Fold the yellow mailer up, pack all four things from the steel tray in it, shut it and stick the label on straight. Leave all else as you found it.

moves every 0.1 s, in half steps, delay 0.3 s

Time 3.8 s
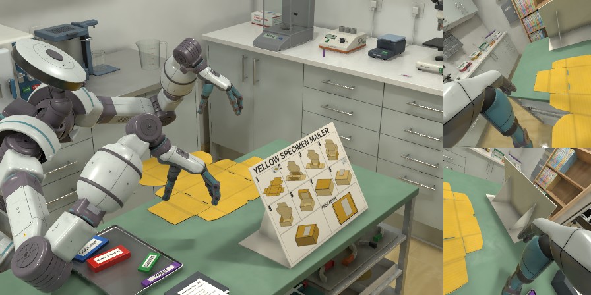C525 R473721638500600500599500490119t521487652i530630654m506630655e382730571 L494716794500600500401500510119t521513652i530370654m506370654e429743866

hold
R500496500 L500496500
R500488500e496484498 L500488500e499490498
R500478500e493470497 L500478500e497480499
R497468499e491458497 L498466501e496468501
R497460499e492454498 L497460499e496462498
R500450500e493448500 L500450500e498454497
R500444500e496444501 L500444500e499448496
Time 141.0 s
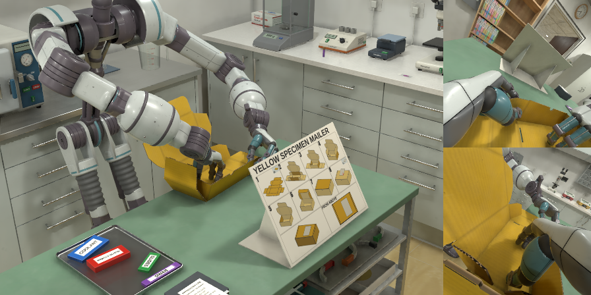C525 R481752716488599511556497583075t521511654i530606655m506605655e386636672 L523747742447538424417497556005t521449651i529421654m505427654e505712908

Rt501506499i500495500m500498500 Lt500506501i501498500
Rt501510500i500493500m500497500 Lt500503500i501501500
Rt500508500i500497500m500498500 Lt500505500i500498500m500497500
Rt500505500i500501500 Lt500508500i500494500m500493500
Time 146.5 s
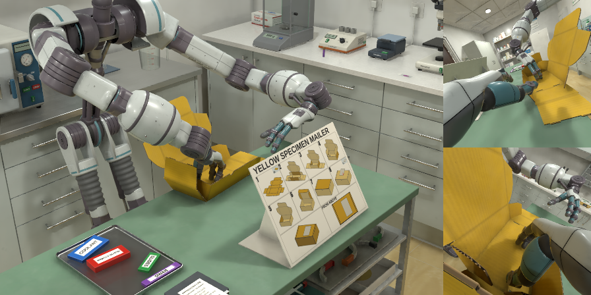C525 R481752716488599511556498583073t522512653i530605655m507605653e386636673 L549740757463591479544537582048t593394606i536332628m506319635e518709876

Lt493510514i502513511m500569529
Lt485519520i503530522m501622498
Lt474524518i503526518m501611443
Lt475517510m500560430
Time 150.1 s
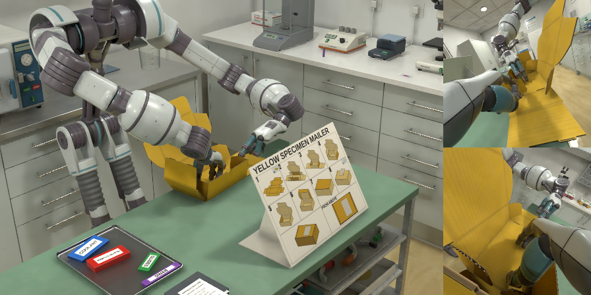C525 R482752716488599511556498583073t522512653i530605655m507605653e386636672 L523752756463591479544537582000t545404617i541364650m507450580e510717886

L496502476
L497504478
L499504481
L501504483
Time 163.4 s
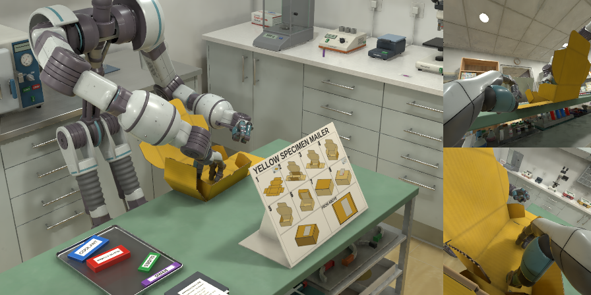C525 R482752716488599511556498583073t522512653i530605655m507605653e386636673 L514755794484546412461578548000t545404617i540364649m507450580e440736934

L518476462516506531500
L516480463514506529500e594448504
L515484461514506529500e590452495
L512488461513504530500e590448491
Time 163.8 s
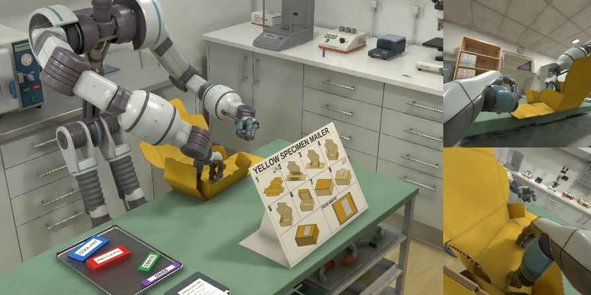C525 R482752716488599511556498583073t522512653i530605655m507605653e386636673 L516750788470549418448563557000t545404617i540364649m507450580e460725939

L512492461514504529500e592442487
L507500460513506527500e583450481
L502504456512506526500
L496506450512504526500
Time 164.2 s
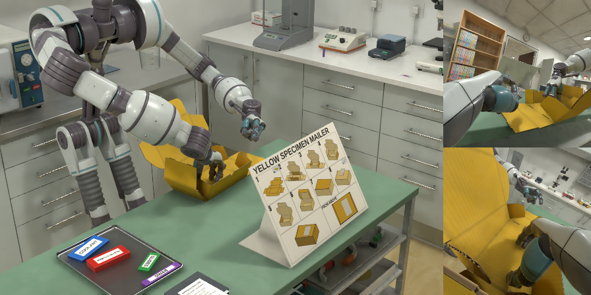C525 R482752716488599511556498583073t522512653i530605655m507605653e386636673 L518746781456549424439545565000t545404617i540364649m507450580e479714937

L495508446514504524500
L491510443514504524500
L489512445512504526500
L490512449511504524500
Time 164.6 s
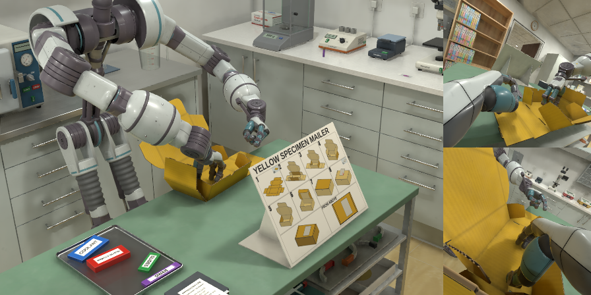C525 R482752716488599511556498583073t522512653i530605655m507605653e386636672 L517747772444545430434527570000t545404617i540364649m507450580e493707930

L492510455511504519500
L495508467509504518500
L497506478509502513500
L498504489506502508500e518486488
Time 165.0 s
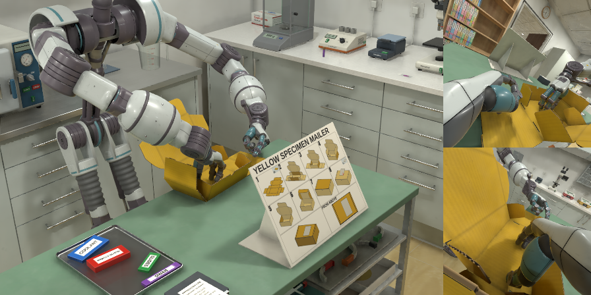C525 R482752716488599511556498583073t522512653i530605655m507605653e386636673 L514749761434540436434510574000t545404617i540364649m507450580e503705920

Le511488495
hold
hold
hold
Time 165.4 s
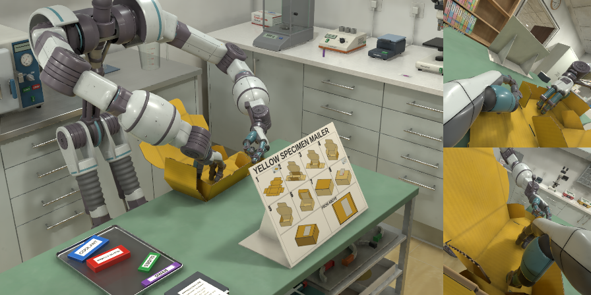C525 R482752716488599511556498583073t522512653i530605655m507605653e386636672 L513749758430537439435501576000t545404617i540364649m507450580e507702917

hold
L502502496
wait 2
L501502497
hold
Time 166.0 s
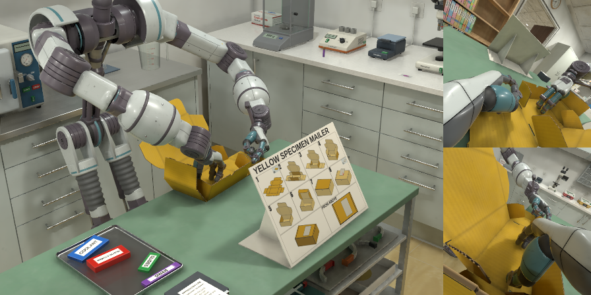C525 R482752716488599511556498583073t522512653i530605655m507605653e386636673 L513750758430538439435501576000t545404617i540364649m507450580e507702917

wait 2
Lt500503504i500499500m500500501
Lt500526525i498492496m500497517
Lt494574539i494486490m500474547
Lt482614519i492485488m499428556
Lt480604491i493486487m499400531
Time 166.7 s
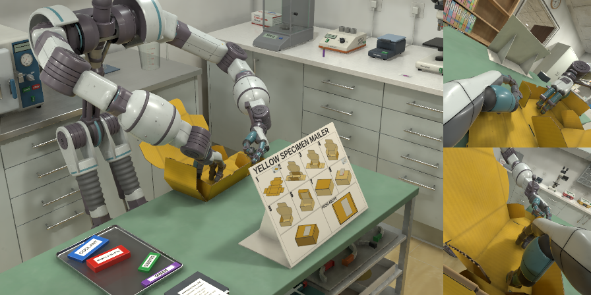C525 R482752716488599511556498583073t522512653i530605655m507605653e386636673 L513750757430538439435501576000t545411626i539361648m507450585e507702917

Lt489567477i496490490m499424504
Lt493531481i498494494m499464492
Lt496511491m500485493
Lt496504496m500492496
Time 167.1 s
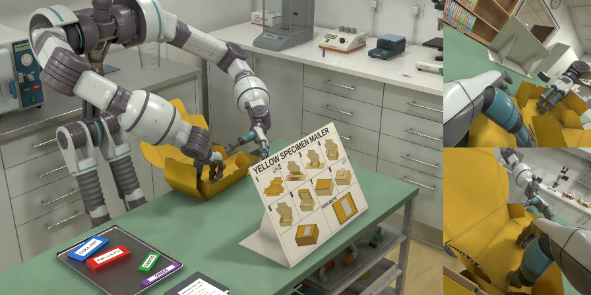C525 R482752716488599511556498583073t522512653i530605655m507605653e386636673 L513750757430538439435501576119t526532641i531343633m506355638e507702917

Lt501499500i500508508m500505507
L497502492t497491507i500510510m500509509
L492504484t499495503i500501500m500500499
L482506473t499501496i500496495
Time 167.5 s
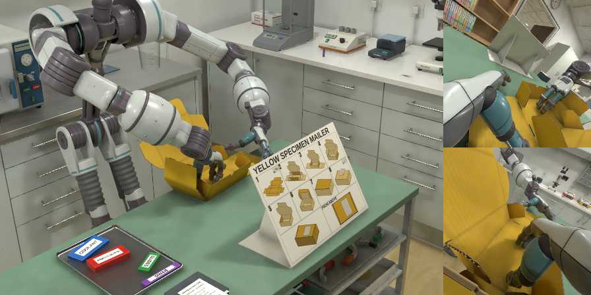C525 R482752716488599511556498583073t522512653i530605655m507605653e386636673 L513750757430538439435501576119t522544633i530342633m506342634e507702917

L477506465t501500498i500498499m500498499
L473506460t500501498i500499500m500499500
L474506457t500499500m500501500
L477508465i500501500m500501500
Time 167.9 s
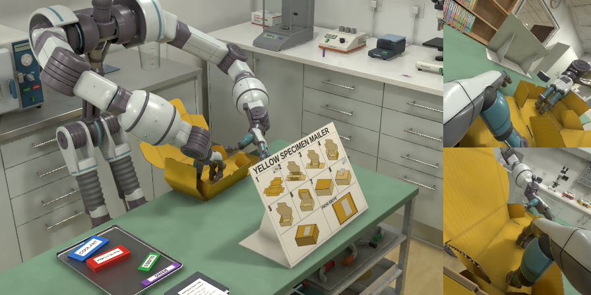C525 R482752716488599511556498583073t522512653i530605655m507605653e386636673 L510750753430538439435501576119t521541633i530344634m506343635e508704913

L481506472i500501500m500500501
L486504486501498502500
L488502496
L489502505500498500500
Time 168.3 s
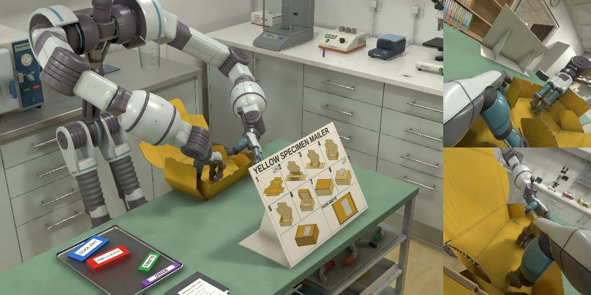C525 R482752716488599511556498583073t522512653i530605655m507605653e386636673 L505751746430537439435501576119t521540633i530345635m506344636e510705908

L487502509t500499501m500501500
L487504509i500500501
L487502506500498500500
L491502501500496500500
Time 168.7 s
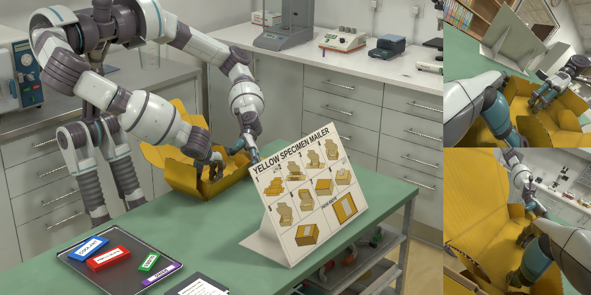C525 R482752716488599511556498583073t522512653i530605655m507605653e386636673 L502751747431537438434501575119t521539634i530345635m506344636e510705909

L493502497500494500500i500502502
L494502494500492500500
L494502494500492500500i500503502
hold
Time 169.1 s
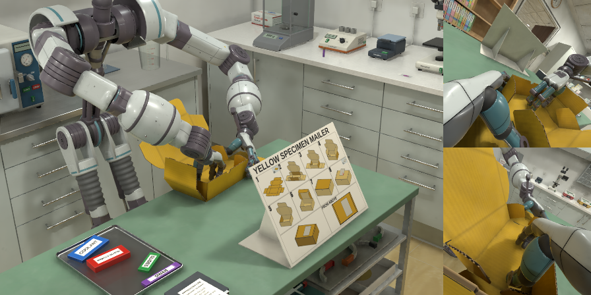C525 R482752716488599511556498583073t522512653i530605655m507605653e386636673 L500751747432537436432501573119t521539634i530344635m506345636e510703910

L501502497500498500500
Li501502501
Li501502501
hold
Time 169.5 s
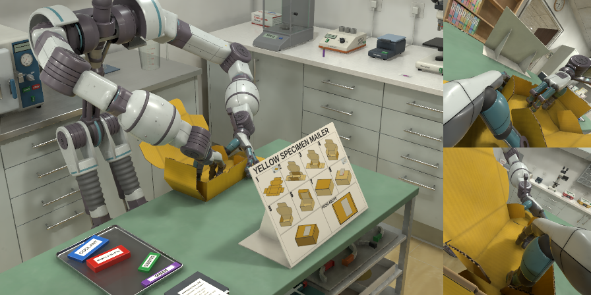C525 R482752716488599511556498583073t522512653i530605655m507605653e386636673 L499751747435537434429502570119t521539634i530346636m506345636e511702910

Lt500499501m500501501
Li500501500m500501500
L503500498t500496503i500503502
L505500497t500491506i499507504m500503501
L507500496500498500500t500484509i499512506m500506502
L506500494t500490506i500507504m500504502
L503500493501496502500t501496503i500501501m500501501
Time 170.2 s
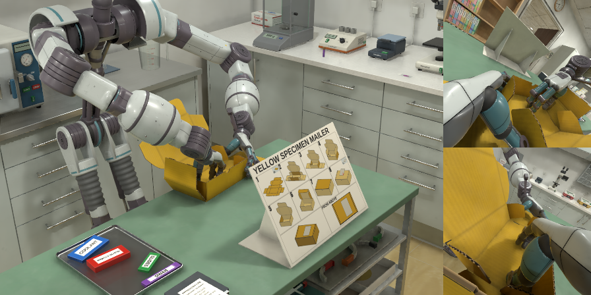C525 R482752716488599511556498583073t522512653i530605655m507605653e386636673 L500751747435537434429501570119t521535637i530349638m506346637e511701910

L502500492501494502500t501503499i500496498m500498500
Lt501505498i500496498m500497500
L500502493502494499500t502503499
L501502494t502500500
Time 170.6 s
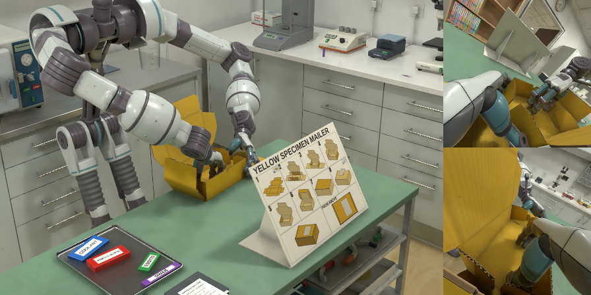C525 R482752716488599511556498583073t522511653i530605655m507604653e386636673 L501751746436537433428501569119t520531640i530353640m506349639e513700909

L504500495500496500500t501499501i500501501m500501500
hold
L502502499
hold
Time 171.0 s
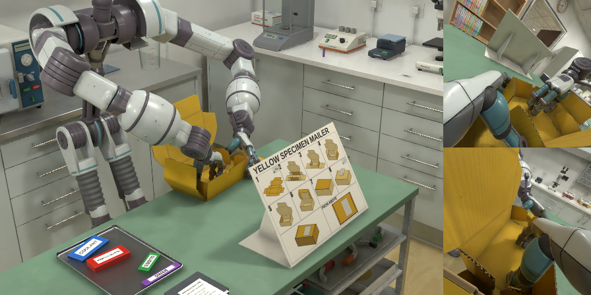C525 R482752716488599511556498583073t522511653i530605655m507605653e386636673 L501750745437537432426501568119t520535639i530351639m506348639e515697908

hold
hold
hold
hold
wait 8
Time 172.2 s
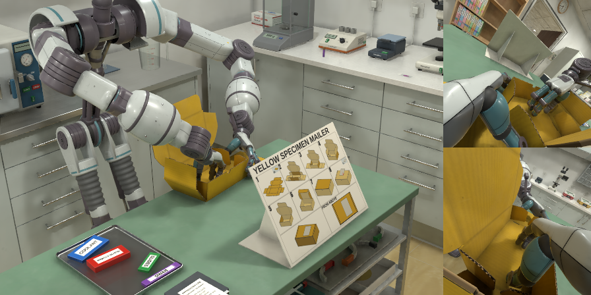C525 R482752716488599511556498583073t522511653i530605655m507604653e386636673 L501750745438537431426501567119t520534639i530351640m506348639e515697908

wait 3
L501500497
L499500498500496500500
L496502498500494500500
L494504499503494501500
L493502497503494501500
hold
hold
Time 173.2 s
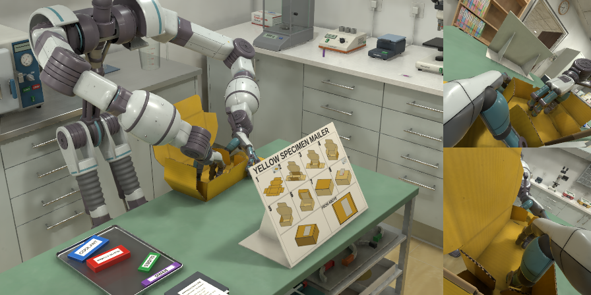C525 R482752716488599511556498583073t522511653i530605655m507604653e386636672 L500750746440538430424500565119t519534639i530351639m506348639e516695908

L499502496
L501502494
L503502493
hold
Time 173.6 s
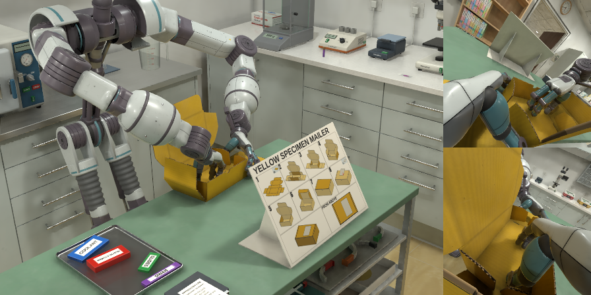C525 R482752716488599511556498583073t522511653i530605655m507604653e386636673 L500750746440538429424500565119t519535639i529351639m506348639e518693907

Lt502498502
hold
hold
R496512498 Lt502497502m500501501
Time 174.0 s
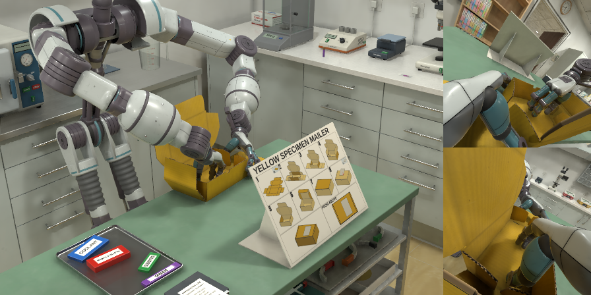C525 R482752716488599511556498583073t522511653i530605655m507604653e386636672 L500750745440538429424500565119t519535639i529351640m506348639e518693907

R498508497 L499502498i500501501
R498500497 L500502500
R499492498 L500500500
R497478499501504502500 Li500502501
R498464501501506502500
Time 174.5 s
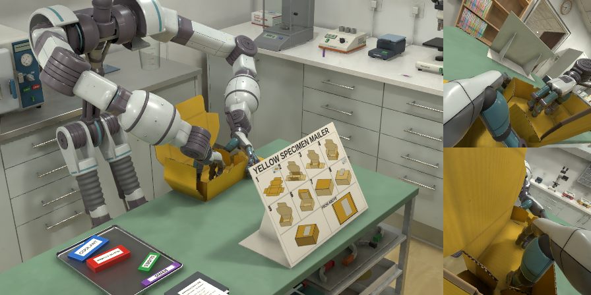C525 R481752716488599511556498583073t521511653i530605655m506605654e386636672 L500750745440538429423500564119t520534640i529351640m506349639e518693907

R497452499502508499500i500499500m500499500 Lt500499501
R496446498502510499500t500501500 Lt500498501m500501501
R495440496502512499500m500499500 Lt500497501i500502501
R495438496502512499500i500499500m500499500 L500502500t500496502i501503502m500502501
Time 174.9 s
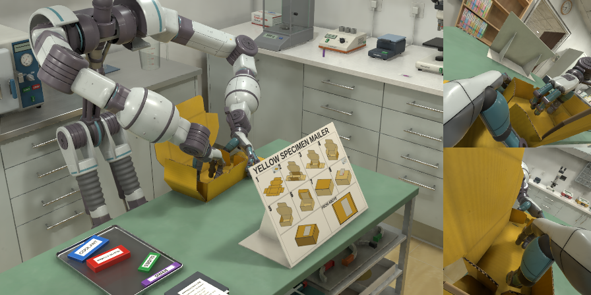C525 R481747716487599512558498581074t521511653i530605655m506605654e383631672 L500750745441538429423500564119t521533641i529352640m506349639e518692907

R493440497504512499500t500503500i500498500 Lt500496502i501504502m500502501
R491442494503510498500t500501500i500499500m500499500 Lt500495502i500505502m500502501
R488444489507506493500t500502500i500499500m500499500 Lt500495502i500504502m500502501
R484444484509502489500t500501500i500499500m500498500e441494487 Lt500495503i500504502m500502501
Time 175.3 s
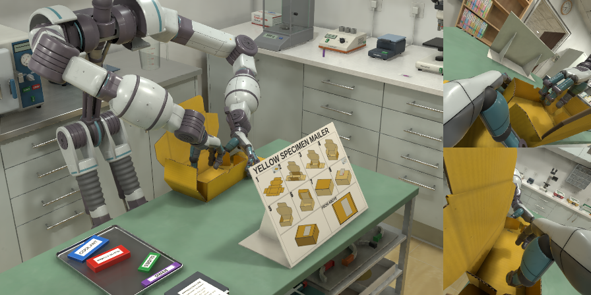C525 R480734715490599513565496576072t522512653i530604655m506604654e377623671 L500750745441538429423500564119t520531642i530353641m506351640e518692907

R476446475512500485500t500503500i500498500m500499500e430510484 Lt500494503i500504503e493512504
R473442470513498484500t500501500i500499500m500499500e421516486 Lt500494503i500505503m500502502e491512504
R468444463514498481500e416526486 Lt499494503i499506503m500502502e492506503
R466454460514498481500i500499500m500499500 Lt500494502m500503502e497502499
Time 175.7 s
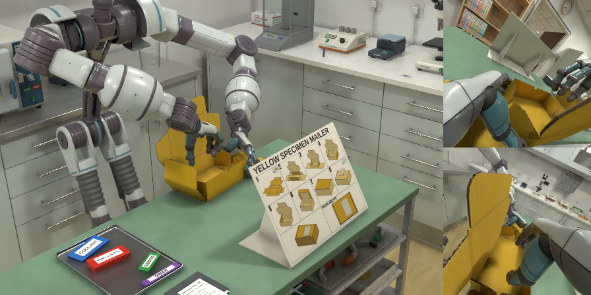C525 R478722713496598518567489573069t522514653i530603655m506603654e365621669 L500750745441538429423500564119t520528644i530355642m506353642e518693907

R463470460515498483500 Lt501494502i500505503e500504500
R466480460515498483500 Lt500494502i500506503m500502501e500502500
R465496458517500482500 Lt500494502i500507503m500503501
R461506456517500479500 Lt499494502i499508504m500503502
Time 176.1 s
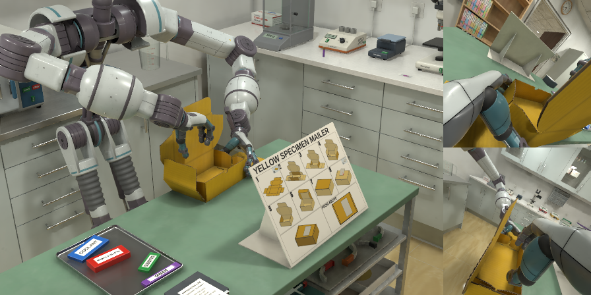C525 R472711706509596527564474573067t522515653i530601655m506602654e348626667 L500750745441538429423500564119t521525645i530357644m506356644e517693908

R453518452519500478500 Lm500503502
R453522447519500478500 Lt499493503
R456524448519502478500 Lt500492503m500503501
R462528453519502478500 Li499507503m500503501
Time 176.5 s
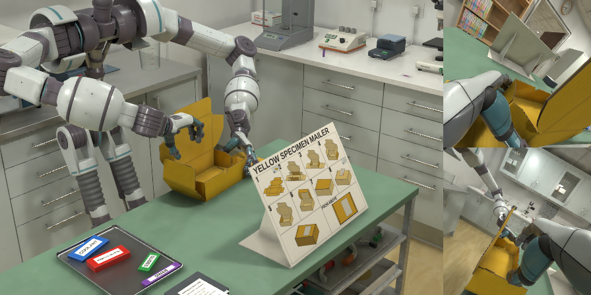C525 R465710698521590537559458569066t522515653i530601655m506602655e335637666 L501750745441538429423500564119t520524645i531358645m506357645e517693908

R468532463520500479500
R475536473518500481500
R483544482516500484500
R487552492513500487500e505538504 Lm500504502
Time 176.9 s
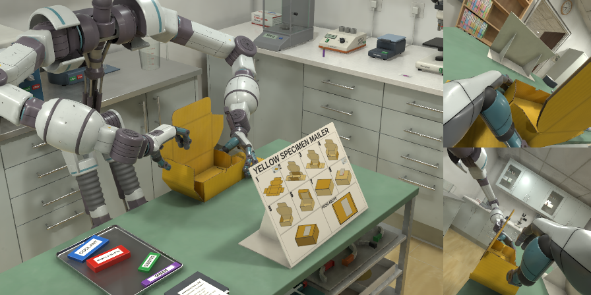C525 R457714689536580548551441562066t522515653i530601655m506602655e326649667 L500750745441538429423500564119t520524645i531358646m506358646e517693908

R491560497511500491500 Le500500500
R493562500511502491500 Le502500499
R493558500510502493500
R494542502507502493500
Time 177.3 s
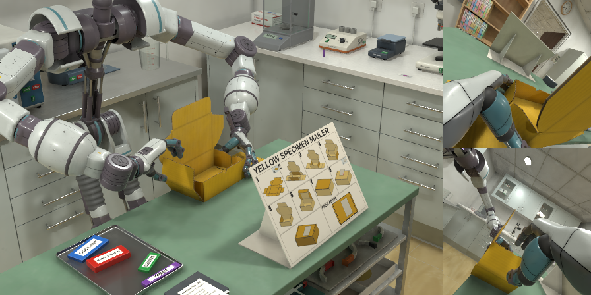C525 R454722686544571556544429555066t522515653i530601655m506602655e326657668 L500750745441538429423501564119t520525645i530358646m506358646e517693908

R497520499
hold
hold
hold
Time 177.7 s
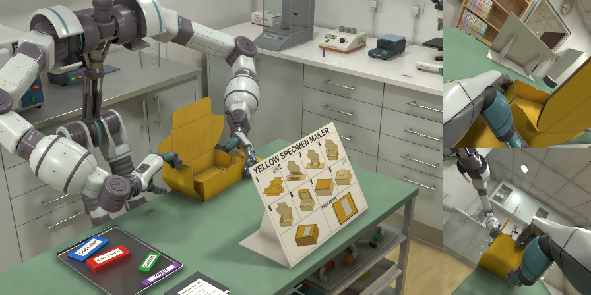C525 R453732686548565559540424550066t522515653i530601655m506602655e328664668 L500750745441538429423501564119t520525645i531358646m506358647e517693908

hold
Li498506502m500504501
hold
R498500501
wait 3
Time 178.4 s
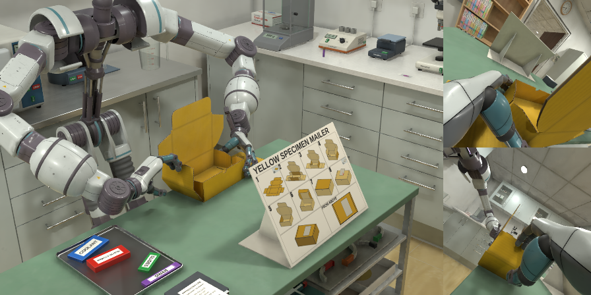C525 R453732686548565559540424550066t522515653i530601655m506602655e328664668 L500750745441538429423501564119t520525645i530359646m506358647e517694908

Lt500496502i499502501m500502501
Lt499500500i500500501m500500501
Lt499500500i500500499m500499500
Lt498501499i500500499m500499498
Lt501501499i500500499m500499498
Lt500502498i500499499m500499498
Lt499503498i500497498m500497498
Lt496503498i499497497
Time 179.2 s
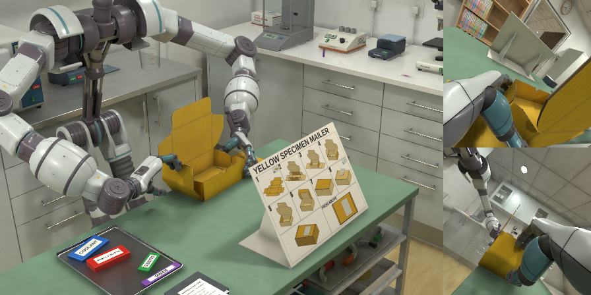C525 R452732686548565559541424550066t522515653i530601655m506602655e327664668 L500750745441538429423500564119t520526644i531357644m506357646e517693908

Lt499503498i499497498
hold
Lt502501499i500500501
Li500501501
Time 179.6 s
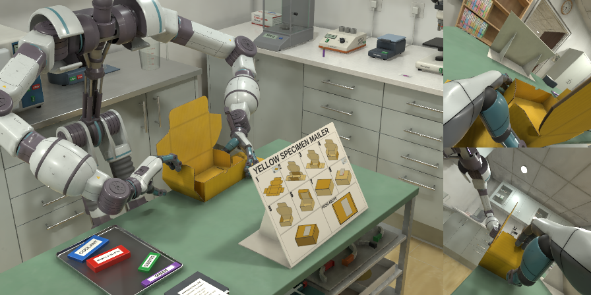C525 R452732686548565559541424550066t522515653i530601655m506602655e327664668 L500750745441538429423500564119t518529642i530353641m506354643e517693908

Lt501504498i500502501
Lt501505497i500503501m500501500
Lt500505498
Lt502503498
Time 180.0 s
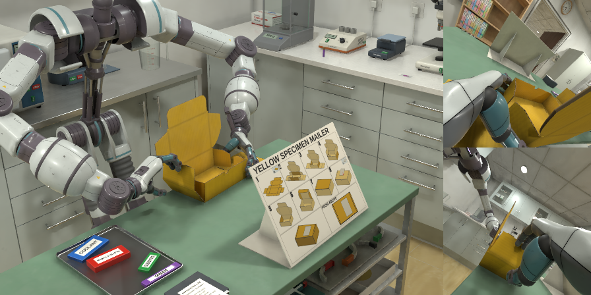C525 R452732686548565559541424550066t522515653i530601655m506602655e327664668 L500750745441538429423500564119t520526643i530352641m506353643e517694908

Lt504502499i501502501
Lt504500499
Lt505499500
hold
